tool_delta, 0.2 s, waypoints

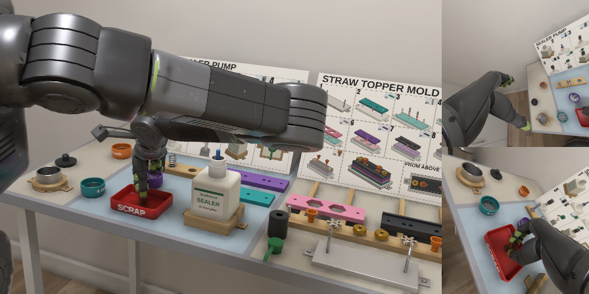R -155 471 926, 0 100 0, -24 0 97, 14, tips 15 30 124, 23 59 125, 7 59 125, -10 43 56, -22 42 51. L -312 45 1027, 0 100 0, -2 0 -100, 96, tips 15 12 123, 21 -106 124, 4 -106 125, -13 -107 122, -28 -104 102. Camera 516, 2 36 93, 100 -5 0

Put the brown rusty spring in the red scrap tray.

R500500500500500500498t500500500r500499500l500500500 L500500500500500500500
